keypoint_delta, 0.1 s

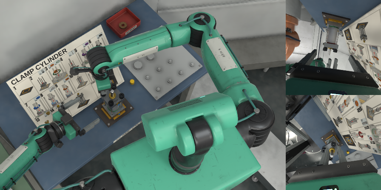R -105 1241 609, -1 100 0, -27 0 96, 27. L -167 1299 537, 72 21 66, -67 0 74, 110. Base. Camera 1436, 4 91 42, 100 -4 0

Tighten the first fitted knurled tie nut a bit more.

R503498496508500502493500497 L500500500 B500500500
